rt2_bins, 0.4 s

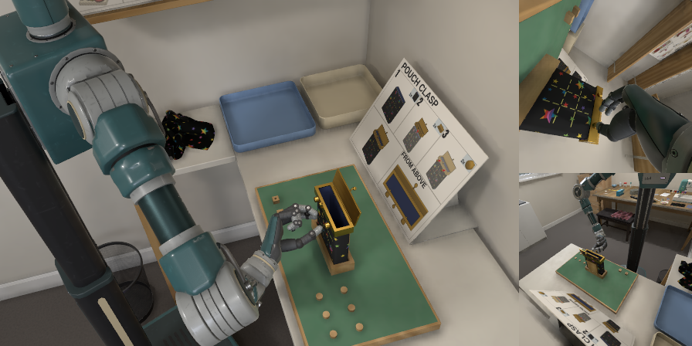R 374 -280 182, 94 -34 8, 31 92 25, 20, tips 15 29 124, 24 64 125, 6 64 125, -10 41 66, -22 39 59. Base. Camera -58 -823 1066, 34 61 -72, 82 -57 -9

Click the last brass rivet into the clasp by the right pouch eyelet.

0 131 128 128 128 128 128 203 128 128 128 128 128 128 128 128 128 128 128 128 128 128 128 128 128 128
